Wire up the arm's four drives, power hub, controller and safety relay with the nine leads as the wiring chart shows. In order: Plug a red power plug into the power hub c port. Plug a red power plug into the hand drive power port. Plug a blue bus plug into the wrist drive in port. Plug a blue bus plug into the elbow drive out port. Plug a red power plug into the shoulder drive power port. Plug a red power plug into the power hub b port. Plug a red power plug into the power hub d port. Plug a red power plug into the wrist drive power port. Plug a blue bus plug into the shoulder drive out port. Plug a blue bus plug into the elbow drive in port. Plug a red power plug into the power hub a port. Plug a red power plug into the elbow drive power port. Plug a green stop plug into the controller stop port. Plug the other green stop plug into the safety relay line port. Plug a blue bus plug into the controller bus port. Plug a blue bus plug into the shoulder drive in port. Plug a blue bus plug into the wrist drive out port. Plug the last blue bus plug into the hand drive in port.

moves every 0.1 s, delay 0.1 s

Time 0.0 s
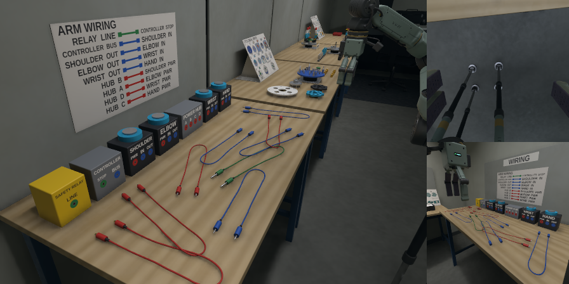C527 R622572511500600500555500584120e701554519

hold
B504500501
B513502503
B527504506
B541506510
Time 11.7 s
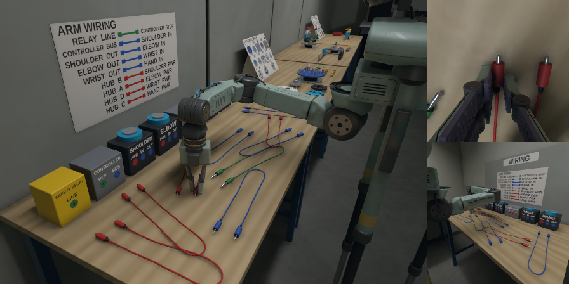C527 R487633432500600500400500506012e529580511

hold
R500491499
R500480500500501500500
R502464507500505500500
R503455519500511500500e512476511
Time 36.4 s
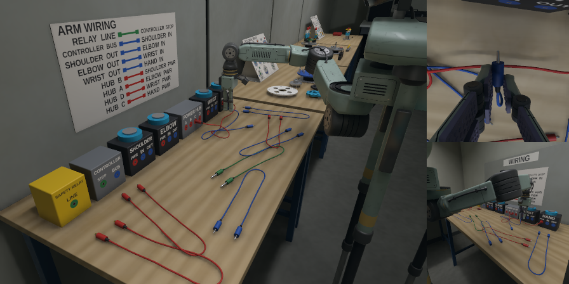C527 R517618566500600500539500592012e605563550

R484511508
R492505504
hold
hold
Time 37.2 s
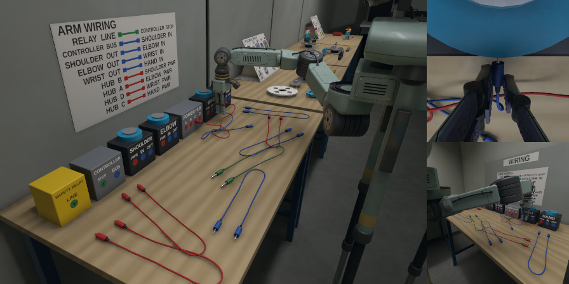C527 R510623570500600501546499589012e598566550

R495499503
R494499502
R493500503
R492500504
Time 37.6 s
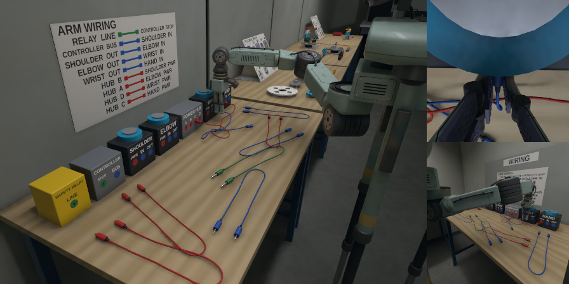C527 R508623571500600499545500589012e595567550

R492500504
R492499504501500501500
R492499504501500502500
R491500504502500503500
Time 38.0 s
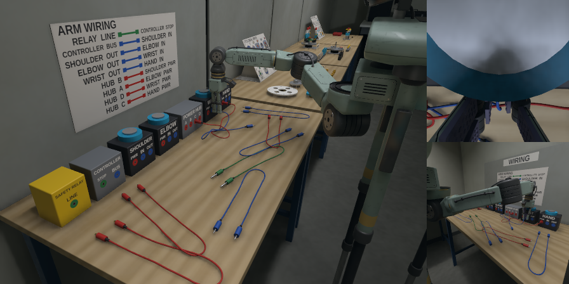C527 R505623573501600499545500589012e592567550

R492500504
R495499502
R498499501500500501500
R501499499e503497500
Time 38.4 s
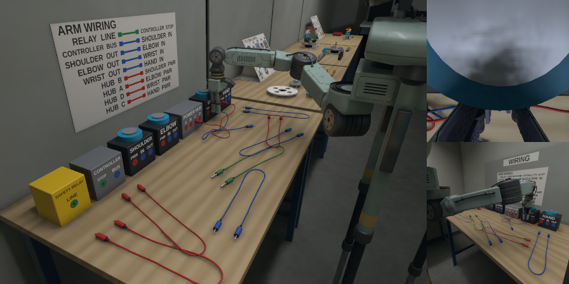C527 R504623573500600500545500590012e591568550

R501499498e504494499
R501499498500500500500e502496499
hold
hold
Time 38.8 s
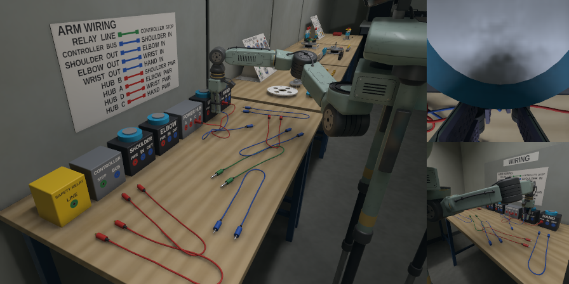C527 R504623573500600500545500589012e592566550

R501499499500500500518
hold
R501499499
hold
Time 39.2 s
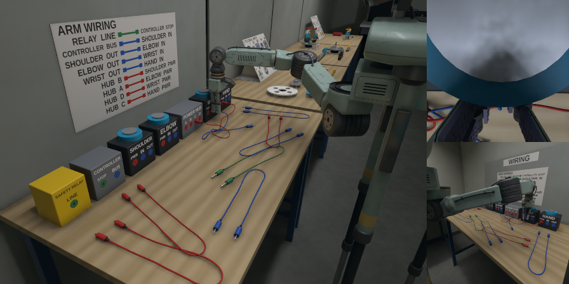C527 R504623573500600500545500589019e592566550

hold
hold
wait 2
R505493496
R512485492500502500500
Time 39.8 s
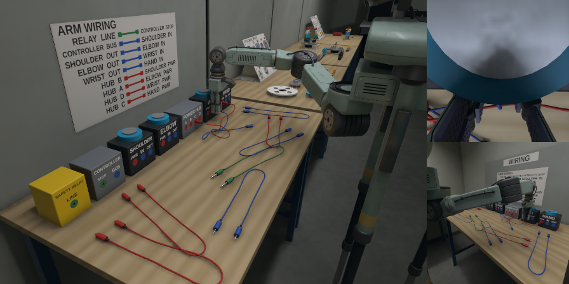C527 R505623573500600500545500589030e592566550

R520477487500512500500
R523476484500524500500
R520484486500534500500e521482495
R515494489499540499500e515496499
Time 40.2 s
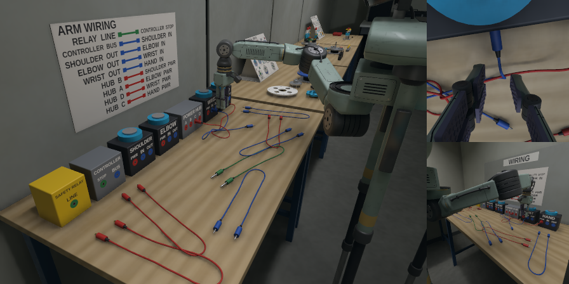C527 R513614567499600501564500577030e600561549

R512501492499543499500
R510502493499542500500
R511501493500543500500e512501500
R511500492500543500500e512504501
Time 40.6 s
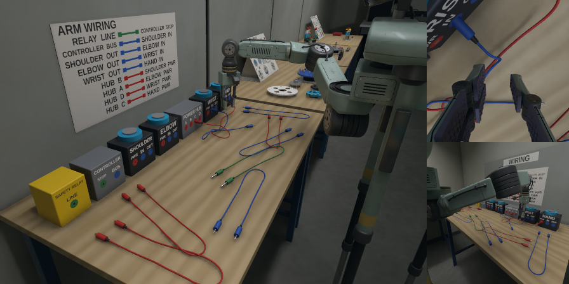C527 R518614564500600500596500527030e606559548

R511501493499543500500e512498499
R511501493499542500500e511499499
R511501493500543500500e511503500
R510502492500542500500e511500499
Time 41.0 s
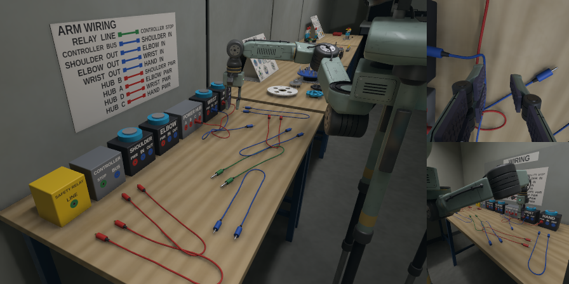C527 R522614560500600500594500467030e611559548

R511502492500543500500
R514503490499542500500e514502499
R523508484499537500500e524508499
R531512479500529500500e532503495
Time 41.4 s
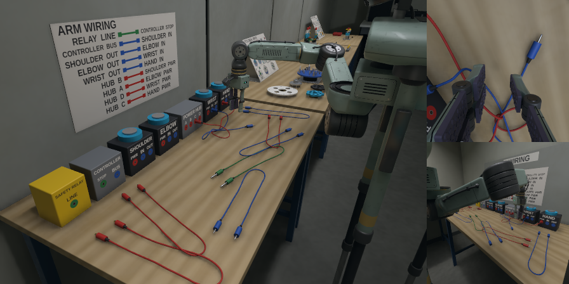C527 R528615557500600500559500419030e616559548

R530512479500517500500e530499493
R521508484
R510505491499501499500
R503502498
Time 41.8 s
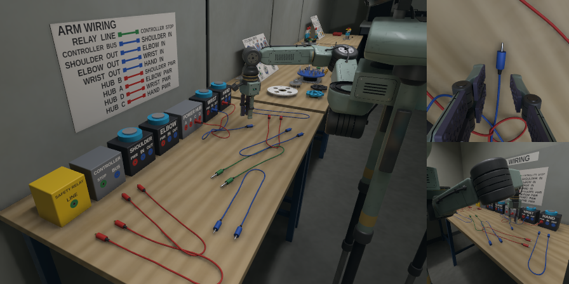C527 R538620549499600500541501409030e628560546

hold
R500500500
R500501500
R499507500
R498515500
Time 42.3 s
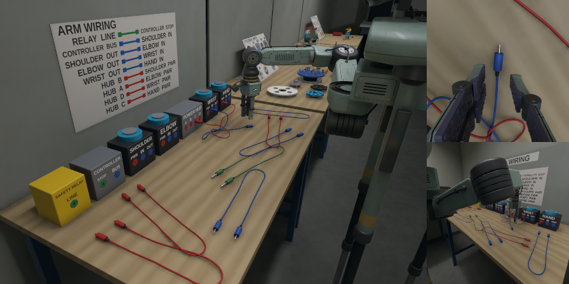C527 R538620549500600500541500409030e629560545

R499523499
R500527499500500501500
R500522500
R500514501e501504501
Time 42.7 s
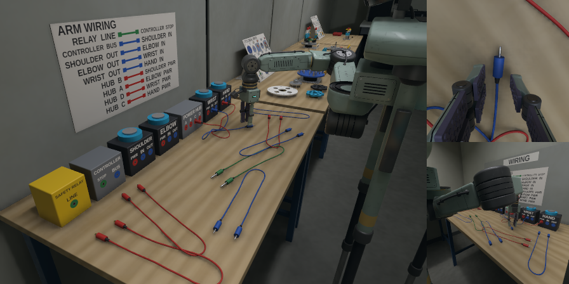C527 R538629549500600500541500409030e628565547

R500507500
hold
hold
hold
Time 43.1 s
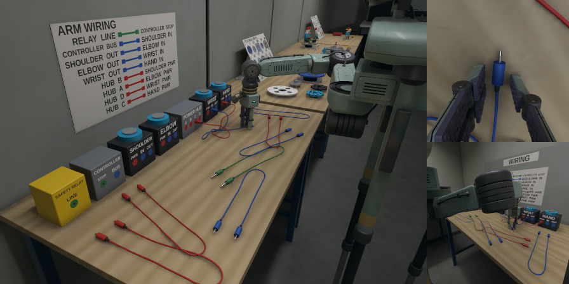C527 R538632549500600500541500409030e628566547

R500499500500500500470
hold
hold
hold
hold
